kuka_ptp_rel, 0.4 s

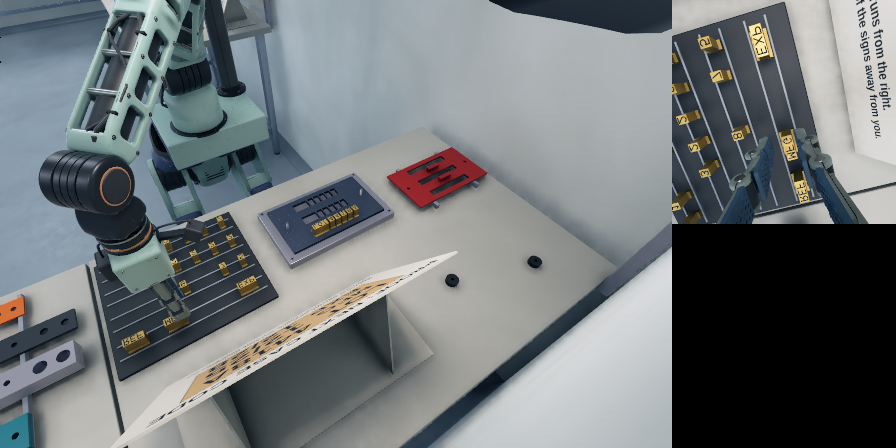R joints -6 41 -43 89 31 62 45, 526 -213 69, 0 0 -100, 100 -1 0, 28. Torso joints 313. Base. Camera 920 -140 618, -54 36 -76, 54 84 1

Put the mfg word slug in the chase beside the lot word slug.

PTP_REL {A1 1.83, A2 1.32, A3 0.58, A4 -0.92, A5 0.64, A6 -0.36, A7 -1.28}
